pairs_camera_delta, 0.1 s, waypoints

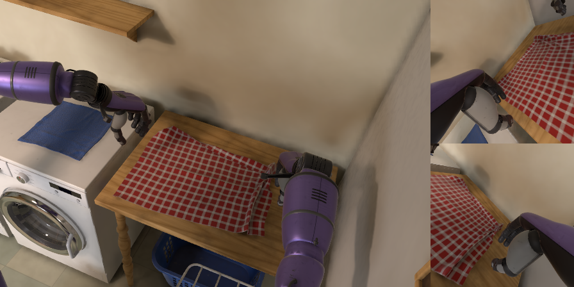R 246 178 1387, -9 71 70, 10 -69 71, 60, tips 26 39 218, 37 125 220, 7 125 219, -22 126 213, -48 129 191. L -342 -33 1528, -9 71 70, -72 44 -54, 60, tips 26 -39 217, 37 -125 219, 7 -125 219, -22 -126 213, -48 -129 191. Camera 1222, 9 -70 -70

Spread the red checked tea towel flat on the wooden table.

R: position x=-15 y=+24 z=-1 rotation rx=+0.1 ry=-0.1 rz=-0.2 thumb thumb_x=+0 thumb_y=+0 thumb_z=+0 little little_x=+0 little_y=+0 little_z=+0 | L: position x=-7 y=+43 z=-20 rotation rx=+0.2 ry=+0.2 rz=+0.1 grip=-1 thumb thumb_x=+0 thumb_y=+1 thumb_z=+0 middle middle_x=+0 middle_y=+0 middle_z=+0 little little_x=+0 little_y=+0 little_z=+0
